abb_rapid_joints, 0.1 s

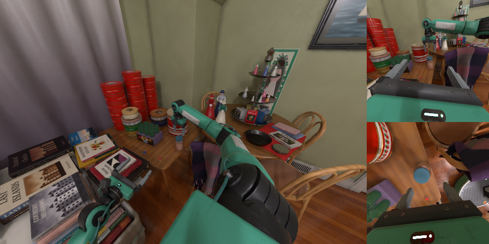R joints 39 62 -21 73 -117 103 93, 565 -659 189, -1 1 -100, -99 16 1, 80. L joints 29 2 -55 101 -120 28 -45, 490 -258 256, 22 -98 0, -94 -21 -27, 107. Torso joints 588. Camera 108 -77 722, 50 -70 -52, -81 -58 0
T_ROB_R: MoveAbsJ [38.7,62.5,-21.0,72.8,-116.6,102.9,93.3], vmax, fine, tool0;
T_ROB_R: g_MoveTo 80.0;
T_ROB_L: MoveAbsJ [29.3,2.3,-55.1,100.6,-119.9,27.8,-45.1], vmax, fine, tool0;
T_ROB_L: g_MoveTo 107.0;
Set_torso [587.6];

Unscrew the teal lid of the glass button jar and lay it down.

T_ROB_R: MoveAbsJ [39.1,61.2,-21.5,71.2,-118.1,101.8,95.1], vmax, fine, tool0;
T_ROB_L: MoveAbsJ [30.5,-2.3,-58.7,91.7,-117.3,22.3,-50.7], vmax, fine, tool0;
